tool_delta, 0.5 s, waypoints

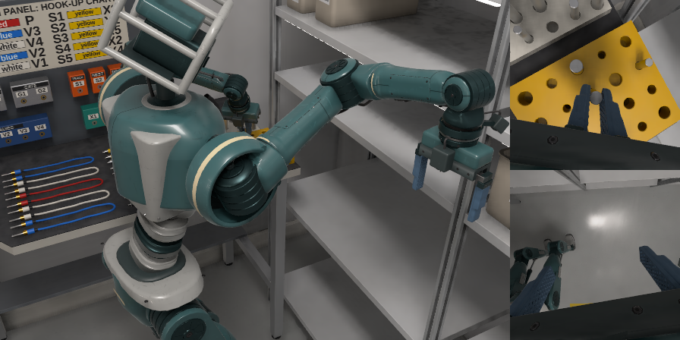R 336 570 796, 0 100 0, 59 0 -81, 110. L -38 843 1558, 12 91 41, 96 0 -28, 14. Base. Camera 936, 0 54 84, 100 1 0

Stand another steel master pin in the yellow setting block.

R500500500 L496500505500500500486 B500500500
